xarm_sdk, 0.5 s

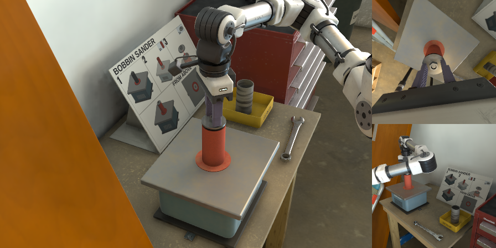R 591 104 287, 0 0 -100, 72 -70 0, 33. Base. Camera 250 823 877, 40 -69 -61, -88 -48 -3
arm.set_servo_cartesian([591.2, 103.6, 286.9, -179.8, -0.2, 45.7])
arm.set_gripper_position(256)
base.move(0.0, 0.0, 0.0)

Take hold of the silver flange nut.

arm.set_servo_cartesian([590.5, 102.9, 287.9, -179.8, -0.2, 45.7])
arm.set_gripper_position(1)
base.move(0.0, 0.1, 0.0)
